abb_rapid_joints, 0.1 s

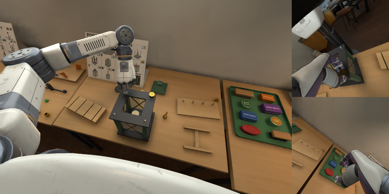R joints 86 101 -77 131 76 -65 35, 416 -406 1107, 0 0 -100, 100 -2 0, 22, tips 15 21 124, 15 73 125, 6 43 74, -10 40 66, -21 40 59. L joints 74 41 -79 88 112 -107 -113, 462 203 985, 0 0 -100, 96 28 0, 16, tips 19 -30 124, 24 -62 125, 6 -61 125, -10 -43 56, -22 -42 51. Torso joints 754. Base. Head 14 55. Camera 120 18 1454, 56 14 -82, 24 -97 0
T_ROB_R: MoveAbsJ [86.0,100.7,-76.6,130.5,76.4,-65.3,34.9], vmax, fine, tool0;
T_ROB_R: g_MoveTo 22.2;
T_ROB_R: Set_thumb [15.0,21.1,124.3];
T_ROB_R: Set_index [15.0,73.3,124.9];
T_ROB_R: Set_middle [6.0,43.4,74.0];
T_ROB_R: Set_ring [-10.1,40.5,66.0];
T_ROB_R: Set_little [-21.2,39.5,59.4];
T_ROB_L: MoveAbsJ [73.8,41.1,-78.6,88.0,111.8,-106.6,-112.8], vmax, fine, tool0;
T_ROB_L: g_MoveTo 16.1;
T_ROB_L: Set_thumb [19.1,-30.4,124.0];
T_ROB_L: Set_index [24.2,-62.2,125.3];
T_ROB_L: Set_middle [5.8,-60.9,124.9];
T_ROB_L: Set_ring [-10.0,-43.0,55.9];
T_ROB_L: Set_little [-21.8,-41.9,50.9];
Set_torso [753.9];
Set_base [0.0,0.0,0.0];
Set_head [13.7,55.1];

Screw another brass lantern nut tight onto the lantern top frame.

T_ROB_R: MoveAbsJ [85.9,100.8,-76.8,130.5,76.3,-65.1,34.8], vmax, fine, tool0;
T_ROB_R: g_MoveTo 22.1;
T_ROB_R: Set_thumb [14.9,20.6,124.2];
T_ROB_R: Set_index [14.9,72.8,124.8];
T_ROB_R: Set_middle [5.8,44.0,74.0];
T_ROB_R: Set_ring [-10.2,40.1,65.5];
T_ROB_R: Set_little [-20.9,39.6,59.5];
T_ROB_L: MoveAbsJ [74.5,40.5,-79.7,87.9,111.8,-106.8,-114.2], vmax, fine, tool0;
T_ROB_L: g_MoveTo 1.8;
T_ROB_L: Set_thumb [16.1,-36.4,122.0];
T_ROB_L: Set_index [23.2,-59.2,124.3];
T_ROB_L: Set_middle [5.8,-57.9,123.9];
T_ROB_L: Set_ring [-10.1,-43.2,55.8];
T_ROB_L: Set_little [-21.3,-41.7,51.3];
Set_base [0.0,0.1,0.0];
